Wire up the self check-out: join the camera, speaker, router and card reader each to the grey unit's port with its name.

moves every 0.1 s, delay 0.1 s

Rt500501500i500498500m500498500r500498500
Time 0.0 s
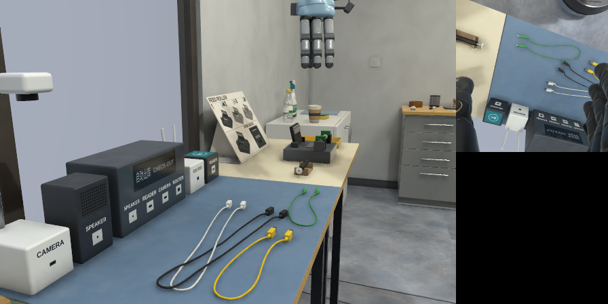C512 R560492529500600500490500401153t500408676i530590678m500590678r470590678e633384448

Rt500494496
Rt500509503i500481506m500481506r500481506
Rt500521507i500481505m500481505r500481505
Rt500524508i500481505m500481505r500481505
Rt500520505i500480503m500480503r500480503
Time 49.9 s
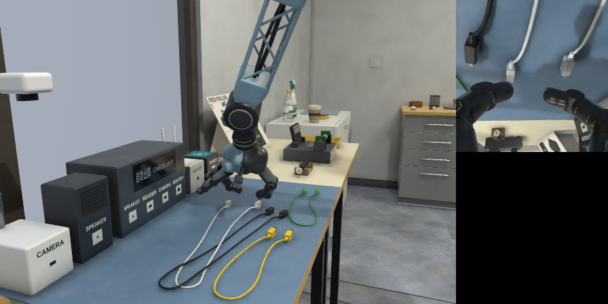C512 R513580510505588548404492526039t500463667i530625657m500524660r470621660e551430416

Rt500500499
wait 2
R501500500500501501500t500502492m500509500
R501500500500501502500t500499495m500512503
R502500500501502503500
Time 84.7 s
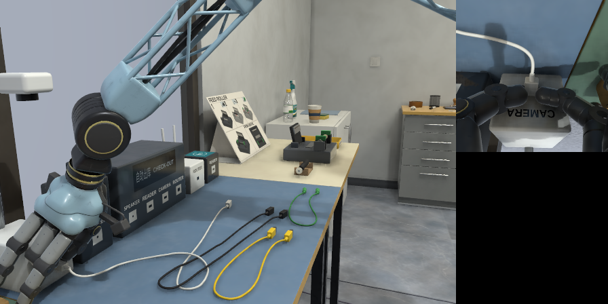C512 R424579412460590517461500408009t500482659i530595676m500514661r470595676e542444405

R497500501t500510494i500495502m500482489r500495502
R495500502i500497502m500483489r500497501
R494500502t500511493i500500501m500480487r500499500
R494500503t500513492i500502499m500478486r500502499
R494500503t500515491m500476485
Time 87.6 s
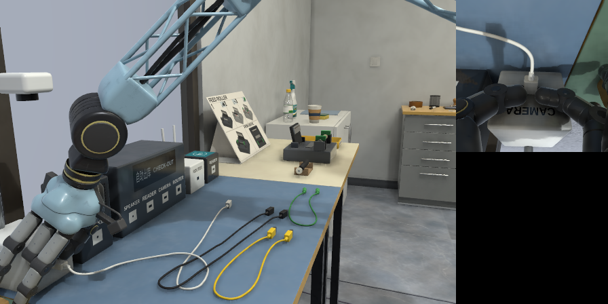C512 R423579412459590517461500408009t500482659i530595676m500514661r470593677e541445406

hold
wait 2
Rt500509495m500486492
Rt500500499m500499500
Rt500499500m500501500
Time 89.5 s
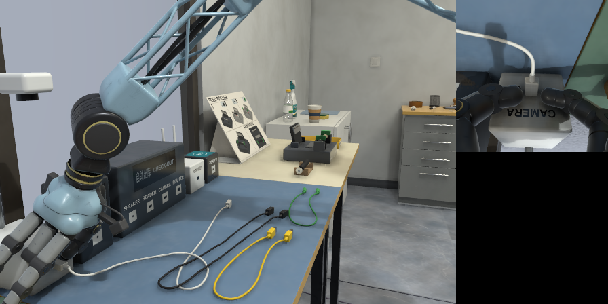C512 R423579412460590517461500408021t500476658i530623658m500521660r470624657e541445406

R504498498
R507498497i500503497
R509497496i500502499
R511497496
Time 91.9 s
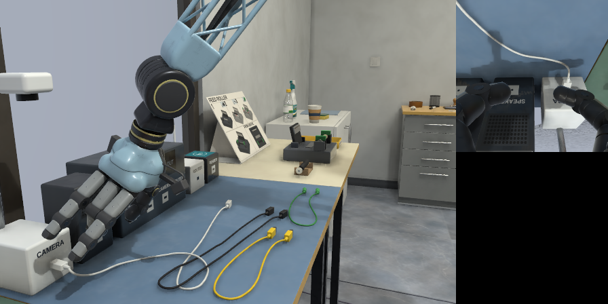C512 R450565423461590518455498411057t500459665i530625657m500540668r470625657e558420407

R523496534498504499500t500488506m500512506
R523498533499504499500t500489502m500513503
R523499534499505499500t500489499m500512500
R523499534499505500500t500492499m500509500
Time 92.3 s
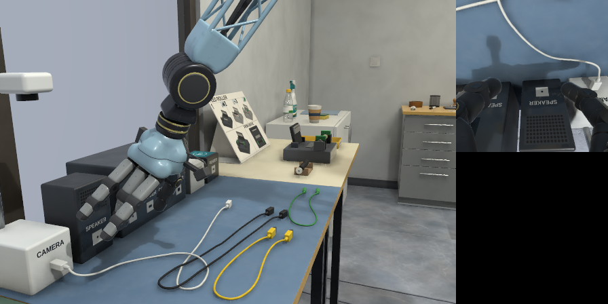C512 R460564439463591518450497414089t500442677i530625657m500555678r470625657e563414417

R523499533498504500500
R521499533498504500500
R521500534498505500500
R520501534498505500500
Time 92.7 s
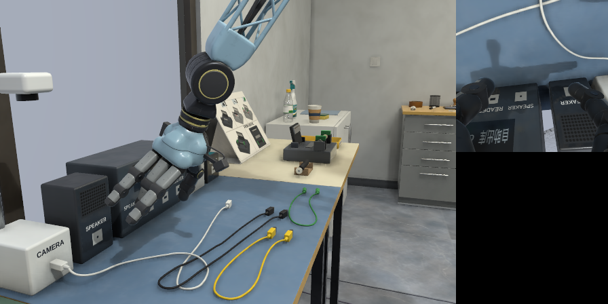C512 R469563452464591518444494417102t500436676i530625657m500561678r470625657e568412426

R520501534498505500500
R520502534498505500500
R520504533498505499500
R519507533498505500500
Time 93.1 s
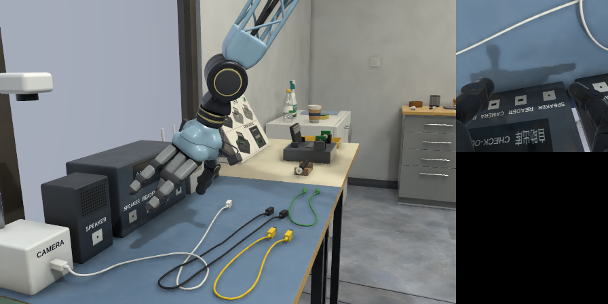C512 R477564466465592518439492421102t500436676i530625657m500561678r470625657e572411436

R518509535498505500500
R518512534498506500500
R518513534498506500500
R518516533498506500500
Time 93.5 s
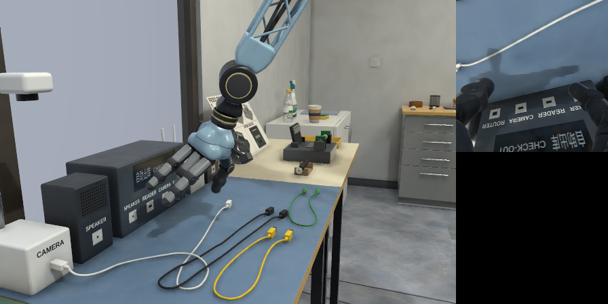C512 R485568480466592518433490427102t500436676i530625657m500561678r470625657e574413445

R518517534498506500500
R516517532498506501500
R514516529498505501500
R511512523498504500500
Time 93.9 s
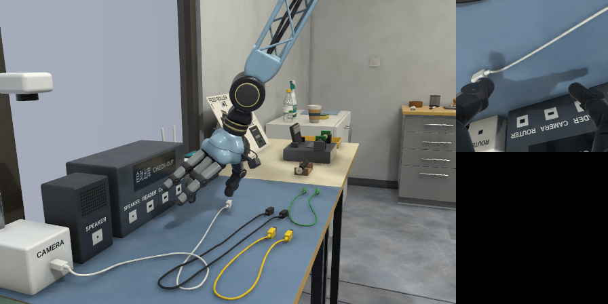C512 R491575493467593518427488433102t500436676i530625657m500561678r470625657e576417456

R507508516499503500500
R504505508
R502502503
R501500501500500500500
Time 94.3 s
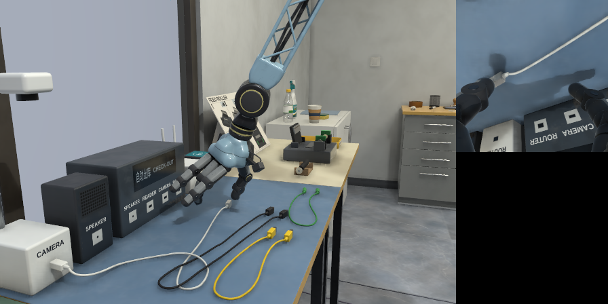C512 R494578499468593518425487435102t500436676i530625657m500561678r470625657e576419459

hold
hold
R500502500
R500504500
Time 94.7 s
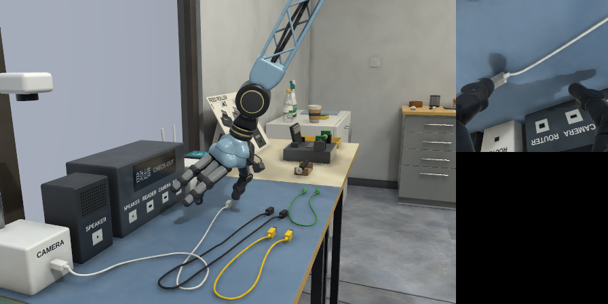C512 R494578499468593518425486436102t500436676i530625657m500561678r470625657e576419460

R499507500
R499508500
R498507501
R498505501
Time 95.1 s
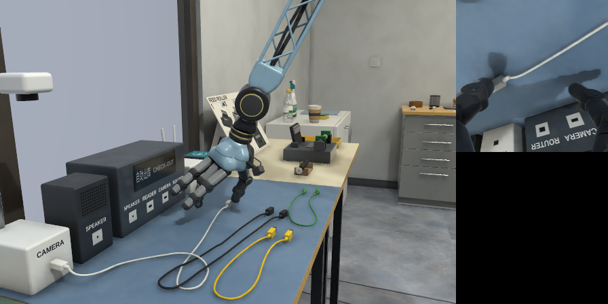C512 R494581499468593518425487435102t500436676i530625657m500561678r470625657e575420460

R497502501
R496499501
R496497501
R497497501
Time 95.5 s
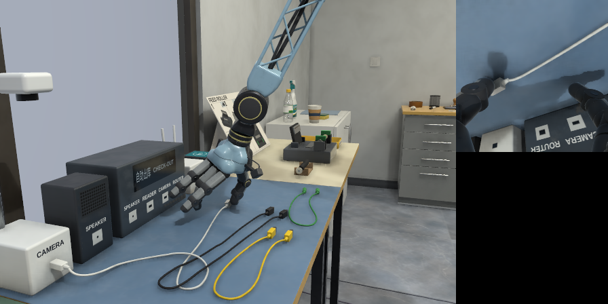C512 R492582499468593518425487435102t500436676i530625657m500561678r470625657e574422460

R497497501
R497497501
R497498501
R497498501
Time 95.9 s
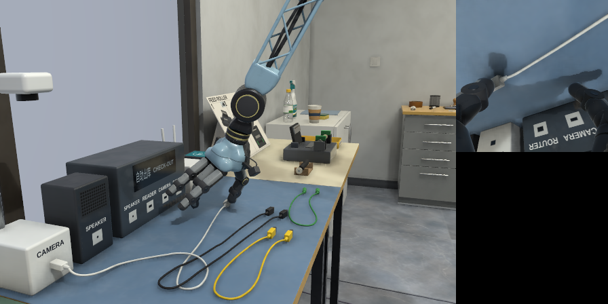C512 R491581500468593518425487435102t500436676i530625657m500561678r470625657e574422461

R496498501
R496499501
R496500501
R496500501
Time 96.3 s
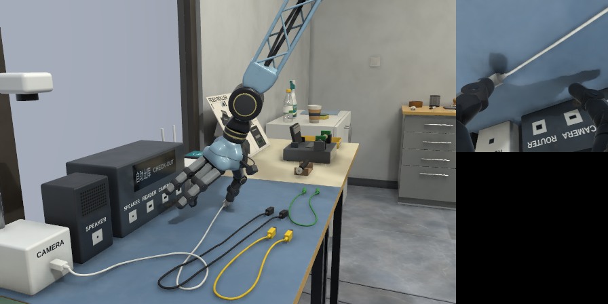C512 R490580500468593518425487436102t500436676i530625657m500561678r470625657e574422461

R496500501
R497501500
R497501500
R497501501
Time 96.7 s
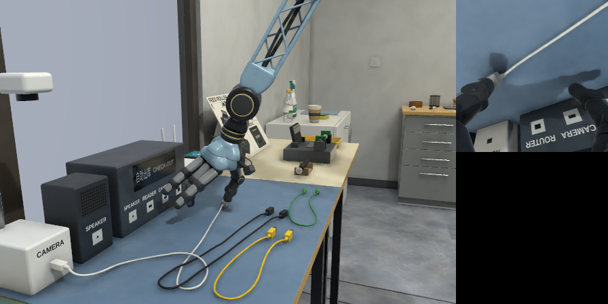C512 R488580501468593518425487435102t500436676i530625657m500561678r470625657e573423461

R496501501
R497501501
R497501500
R498501500
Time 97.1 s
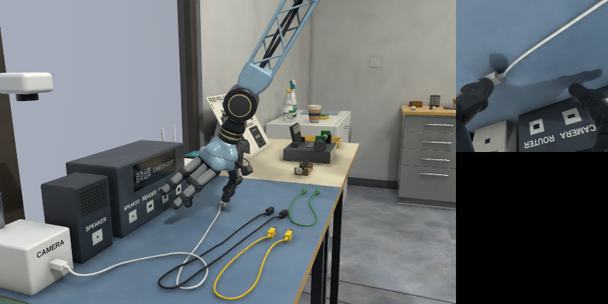C512 R487581501468593518425487436103t500436676i530625657m500561678r470625657e573424461

hold
hold
hold
hold
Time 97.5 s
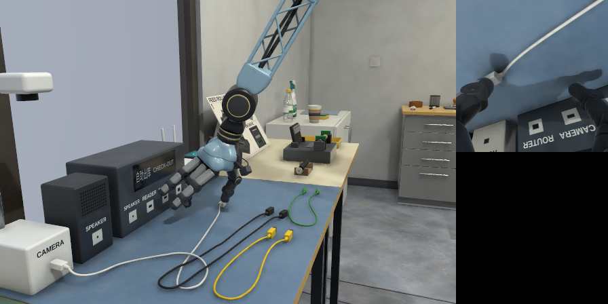C512 R486581501468593518425487435103t500436676i530625657m500561678r470625657e572424461

R500499500t500507500m500497500
R500498500t500510500m500494500
R501496500t500513500m500490500
R502495499m500489500
R502495499m500488497
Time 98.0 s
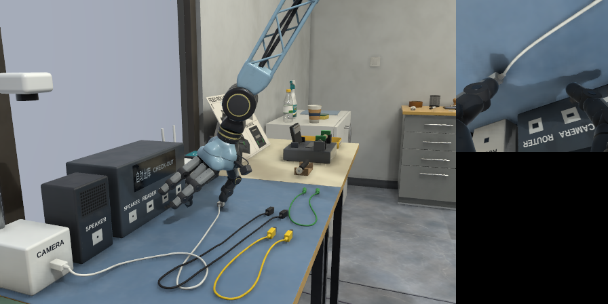C512 R487580501468593518425487435086t500445676i530625657m500554678r470625657e573423461

R502496500t500504500m500488491
R502498501500501500500t500505497m500489487
R503499501500502500500t500508492m500495493
R504500500501503500500t500510487m500496493
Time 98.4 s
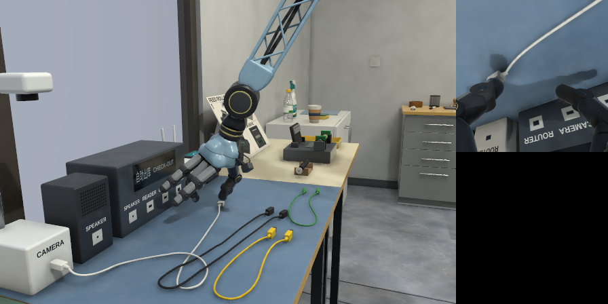C512 R488579501468593518424487436064t500451675i530625657m500539668r470625657e574422461

R505500501501505500500t500510489m500500499
R506500501501507500500t500508499i500497503m500491496r500497503
R506501502502509500500t500497503i500500501m500500498r500499500
R506501503502510499500t500498498m500499496
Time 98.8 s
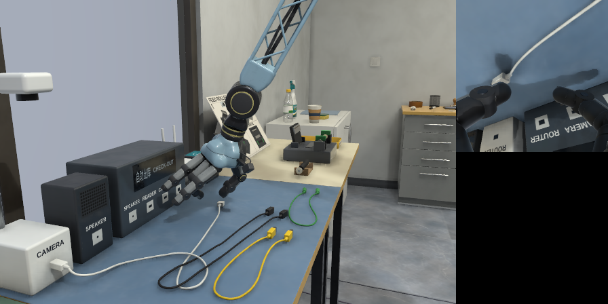C512 R490579502469593522420487442048t500463665i530624658m500534664r470624658e571421454

R506501503503512499500t500500493i500501499m500502498r500501499
R507502505503514500500t500506497i500499501m500492497r500502498
R507503505504515500500t500499500i500501499m500501500r500505496
R508504505504516499500t500501500m500499499
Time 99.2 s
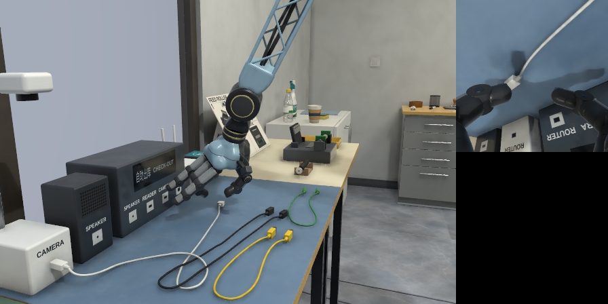C512 R492579503474592529411488457045t500464661i530623659m500531661r470621661e564422443

R508504505504518499500t500499497m500504500r500505496
R508504506504519499500i500502498m500503500
R509505507505520499500m500502501r500502498
R509506507505520499500
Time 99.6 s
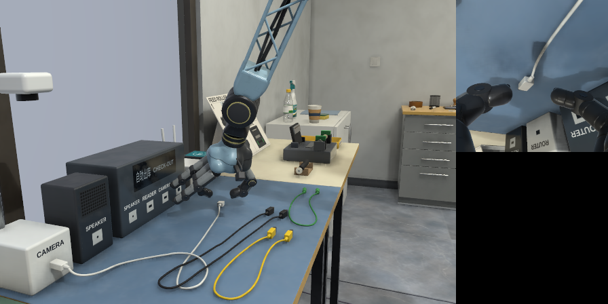C512 R496581506483591539403491480048t500463659i530623659m500535661r470625657e555427428

R508506506505519499500
R506505506504516499500i500503497
R505505504503511500500
R502502502502506500500
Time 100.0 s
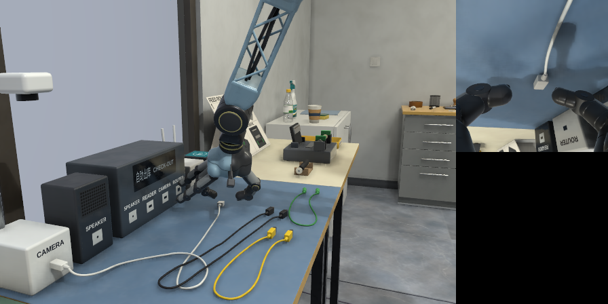C512 R499583509494588546400492504049t500463659i530623659m500535661r470625657e549433418

hold
R500500500
hold
hold
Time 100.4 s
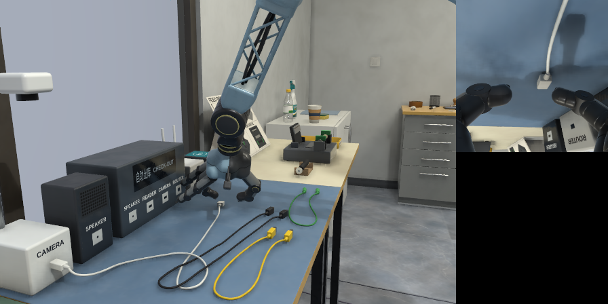C512 R500584509496588547401491507049t500463659i530622659m500535661r470625657e548435417

R499500500t500500499m500500499
R499501500500499500500
R498502500501498500500
R498502500501497500500
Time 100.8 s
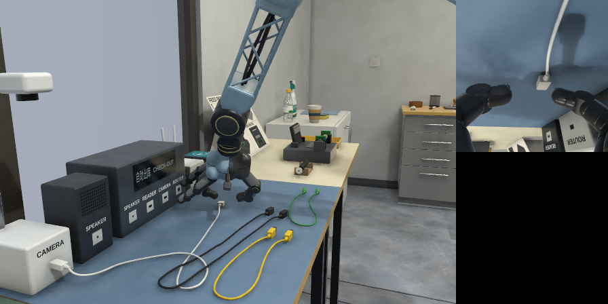C512 R499584509495588548401492506049t500463658i530622659m500535661r470625657e548435416

R497503499501497500500
R497503500
R498504500501498500500
R498504500
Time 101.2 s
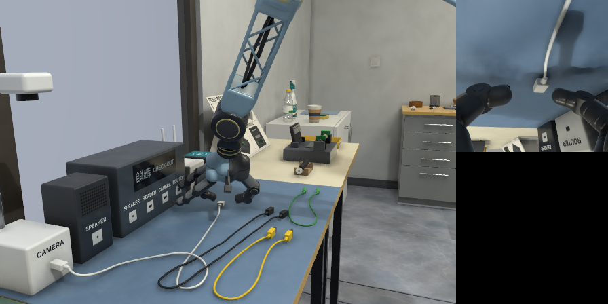C512 R498585509494587548400492503049t500463658i530622659m500535661r470625657e547436416

R500504500
R500504500
R500504500
R500504500
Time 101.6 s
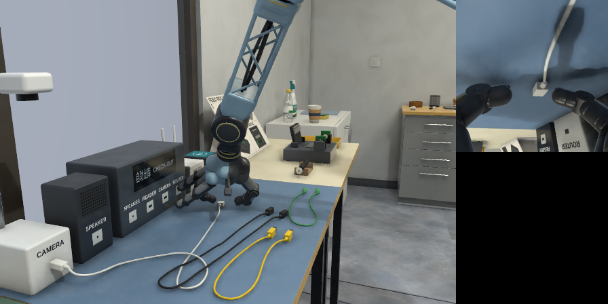C512 R498587509493587549400492502049t500463658i530622659m500535661r470625657e546438416

R500504500
R500504500
hold
R500502500
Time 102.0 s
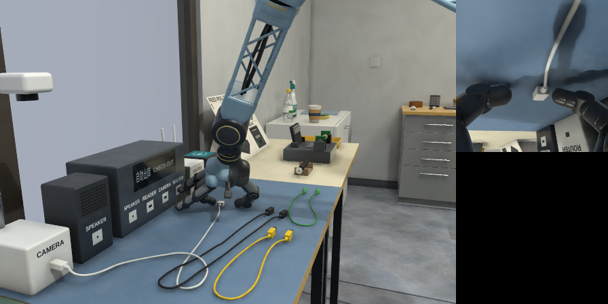C512 R498589509493587549400492502049t500463658i530622659m500535661r470625657e545439416

R500501500
hold
hold
R500501500t500503500i500502498m500496500
R500502500t500506500m500493500
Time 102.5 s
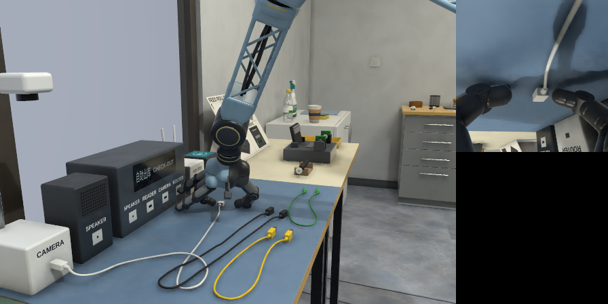C512 R498589509493587549400492502048t500463658i530622659m500535661r470625657e545439416

Rt500510500m500490499
Rt500510500m500489499
Rt500505500m500495499
Rt500503500m500495500
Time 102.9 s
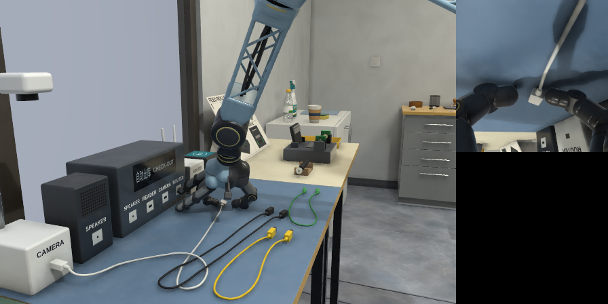C512 R498589509493587549400492502028t500473657i530622660m500524660r470625657e545439416

Rm500497500
Rt500502500
Rt500503500
Rt500500499m500498500r500499500
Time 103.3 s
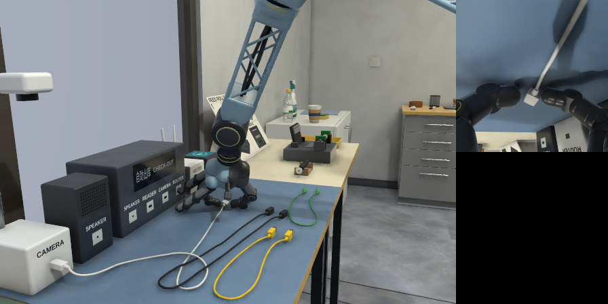C512 R498589509493587549400492502024t500474658i530622660m500521660r470625657e545439416

Rt500504498i500501499m500492497r500495504
Rt500508497i500497503m500486494r500493506
Rt500509497i500493506m500486493r500492506
Rt500500502i500504496m500506503r500504497
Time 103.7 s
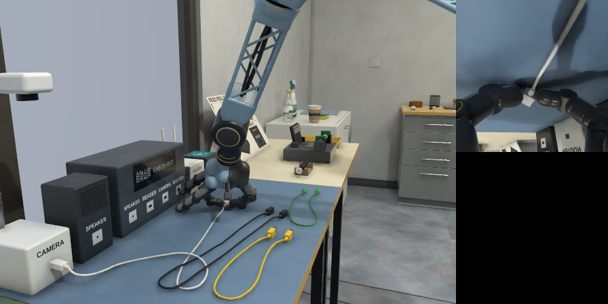C512 R498589509493587549400491501014t500478657i530620661m500515658r470618662e545439416

Rt500500502i500505495m500507503
Ri500507493m500508503
Ri500503497
Rt500499501i500501500m500501500
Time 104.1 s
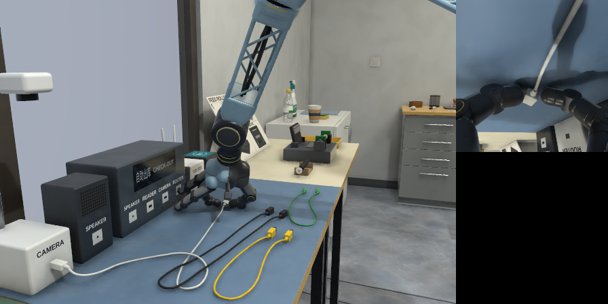C512 R498589509493587549400491502020t500478658i530625656m500522661r470625657e545439416

Rm500498499
hold
Rt500496501i500499501m500501500
Rt500493501m500504500
R499500501t500492501
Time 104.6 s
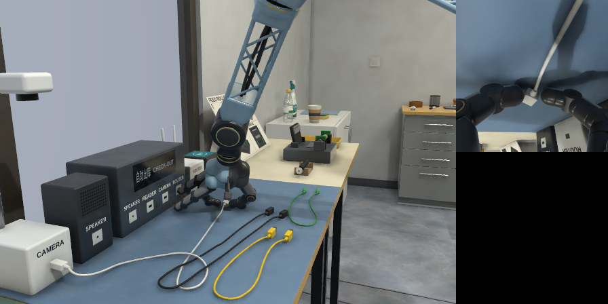C512 R498589509493587549400492502021t500477658i530625657m500522660r470625657e545439416

R498500501t500492501
R497500501
R497500500
R498500500
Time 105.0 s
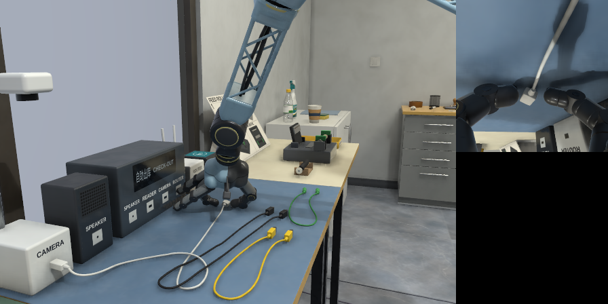C512 R497589509494587549400492502031t500471658i530625657m500525660r470625657e545439416

R498500500
hold
Rt500501500
hold
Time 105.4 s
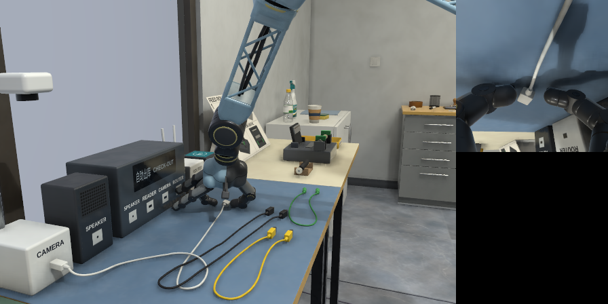C512 R496589509493587549400492502032t500470658i530625657m500525660r470625657e545440416

Rt500502500
Rt500503500
hold
Rt500503500
hold
R500500501
R500499501499501500500
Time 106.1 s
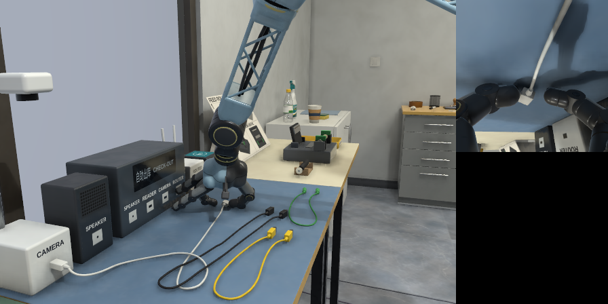C512 R496589509493587549400492502029t500473658i530625657m500525660r470625657e545440416

R501498501
R502497501499502500500r500502498
R502497500499503500500t500499500r500500499
R502497500
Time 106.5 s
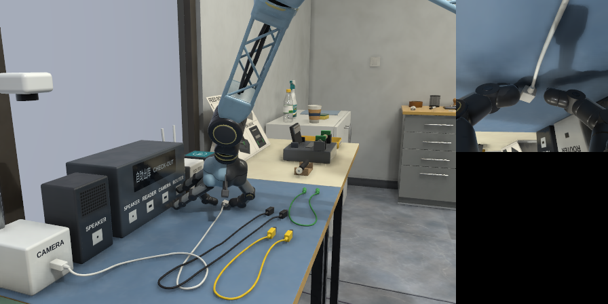C512 R497588509495588548400492504029t500473658i530625657m500525660r470625657e546439417

R502498500500502500500r500501499
R502498500r500505496
R500499500500501500500r500505496
Rr500502498
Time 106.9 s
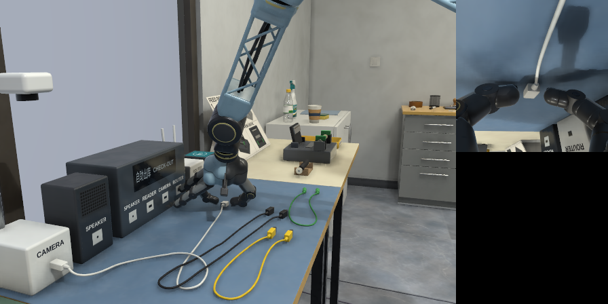C512 R497587509496588548401492506030t500472658i530625657m500525660r470625657e546438417

hold
hold
Rt500503500m500497500
Rt500505500m500495500
Rm500495500
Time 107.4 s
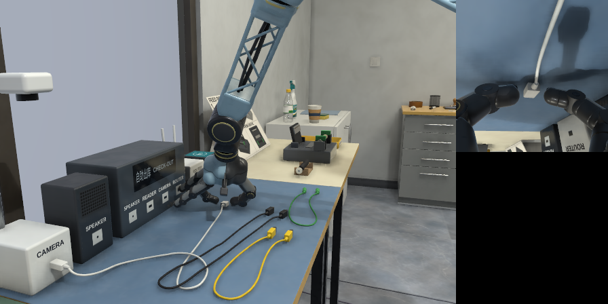C512 R497587510496588548401492507027t500473658i530625657m500524660r470622659e546438417

Rt500504500m500495500
Rt500503500m500495500
Rt500503500
Rt500504500m500498500
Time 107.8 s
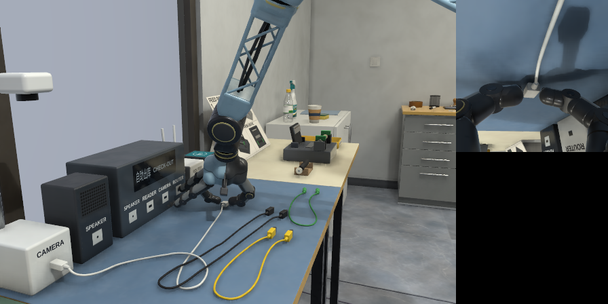C512 R497587510496588548401492507017t500478658i530625657m500518660r470622659e546438417

Rt500501498i500499501m500496498r500502498
Rt500504497i500494505m500491496r500498501
Ri500493506m500493496r500494505
Rt500503499i500493506m500496499r500493506
